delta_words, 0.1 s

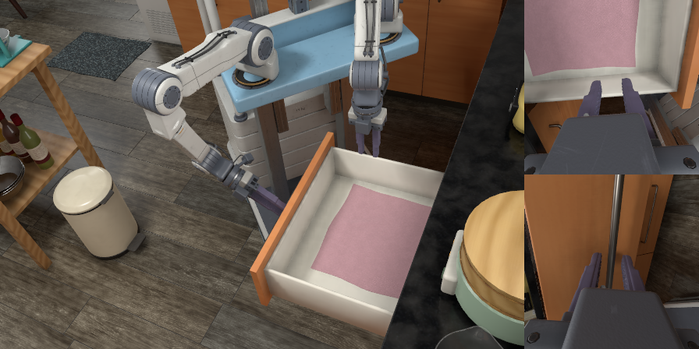R -131 1130 889, 75 55 -38, -49 84 25, 26. L 111 977 928, 1 100 2, -89 0 45, 26. Camera 1889, -12 74 67, 99 16 0

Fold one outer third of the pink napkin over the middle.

R left 12 up 40 away 3 tipaway 4 ccw 2 tipleft 5 L left 11 down 40 away 12 tipaway 3 tipright 1
